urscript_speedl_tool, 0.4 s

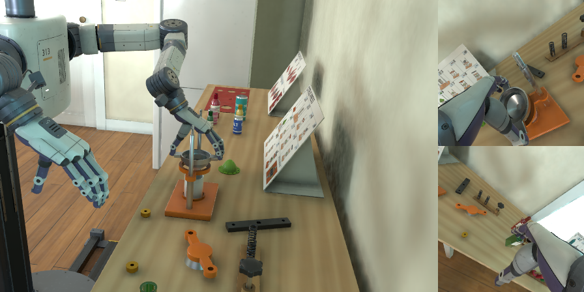R -236 367 648, 0 100 0, 99 0 -11, 96, tips 15 -12 123, 21 106 124, 4 106 125, -13 107 122, -28 104 102. L -35 484 1104, -1 100 -7, -100 0 10, 96, tips 16 19 119, 21 -117 118, 4 -117 121, -12 -108 121, -28 -104 102. Base. Camera 636, 2 38 93, 100 -7 0

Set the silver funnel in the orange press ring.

speedl(in_tool([0.000, 0.000, 0.000, 0.00, 0.00, 0.00]), a=5) # right
rq_move(0) # right
set_thumb([0.000, 0.000, 0.000]) # right
set_index([0.000, 0.000, 0.000]) # right
set_middle([0.000, 0.000, 0.000]) # right
set_ring([0.000, 0.000, 0.000]) # right
set_little([0.000, 0.000, 0.000]) # right
speedl(in_tool([-0.001, -0.001, 0.024, 0.00, 0.00, 0.00]), a=5) # left
rq_move(0) # left
set_thumb([0.000, 0.000, 0.000]) # left
set_index([0.000, 0.000, 0.000]) # left
set_middle([0.000, 0.000, 0.000]) # left
set_ring([0.000, 0.000, 0.000]) # left
set_little([0.000, 0.000, 0.000]) # left
set_base([0.000, 0.000, 0.000])
